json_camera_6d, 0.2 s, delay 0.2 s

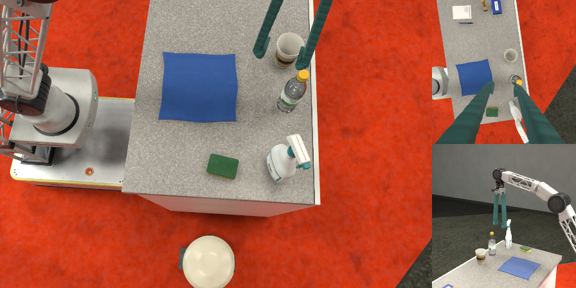R 166 -229 747, 0 28 96, 95 31 -9, 80. Camera 962, 1 -28 -96
{"arm": {"position": [0.166, -0.229, 0.747], "rotation": [0.317, -0.910, 0.267, 0.948, 0.306, -0.086], "gripper": 0.080}}

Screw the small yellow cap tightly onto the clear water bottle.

{"arm": {"position": [0.147, -0.231, 0.747], "rotation": [0.317, -0.910, 0.267, 0.948, 0.306, -0.085], "gripper": 0.080}}
